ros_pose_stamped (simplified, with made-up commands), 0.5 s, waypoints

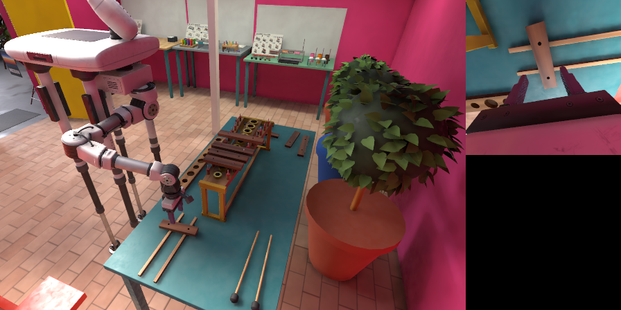R 551 -293 101, 0 0 -100, 8 -100 0, 64. Base. Camera 1027 -891 933, -28 77 -58, 93 36 1
pose: {position: {x: 0.5510, y: -0.2933, z: 0.1009}, orientation: {x: 0.999, y: 0.040, z: 0.000, w: 0.002}}
gripper: {position: 0.0642}
base: {forward: 0.0000, left: 0.0000, turn_left: 0.000}

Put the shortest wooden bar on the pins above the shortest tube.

pose: {position: {x: 0.5532, y: -0.2967, z: 0.0255}, orientation: {x: 0.999, y: 0.050, z: 0.005, w: 0.001}}
base: {forward: -0.0002, left: 0.0002, turn_left: 0.000}
